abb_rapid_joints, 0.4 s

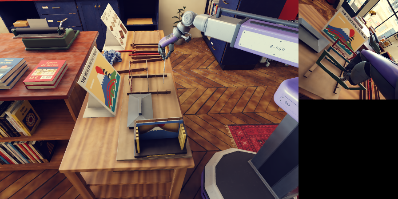R joints 59 90 108 24 -60 -51, 470 -544 203, -3 -10 -99, 96 -29 0, 0, tips 16 40 122, 21 54 121, 4 54 123, -12 53 119, -28 52 107. Torso joints 682. Base. Camera 781 266 680, -19 -71 -68, -96 27 -1
MoveAbsJ [59.3,90.5,107.6,24.2,-60.0,-51.2], vmax, fine, tool0;
g_MoveTo 0.0;
Set_thumb [15.8,39.9,122.0];
Set_index [21.5,54.4,121.0];
Set_middle [4.3,54.1,122.9];
Set_ring [-12.3,52.6,119.5];
Set_little [-27.7,52.0,106.6];
Set_torso [682.3];
Set_base [0.0,0.0,0.0];

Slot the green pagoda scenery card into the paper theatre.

MoveAbsJ [59.4,96.1,111.0,23.0,-65.3,-48.7], vmax, fine, tool0;
g_MoveTo 0.5;
Set_thumb [16.3,45.4,119.9];
Set_index [21.1,51.8,120.5];
Set_middle [4.3,53.4,122.6];
Set_ring [-12.0,51.2,119.2];
Set_little [-27.5,52.1,107.1];
Set_base [0.0,0.1,0.0];
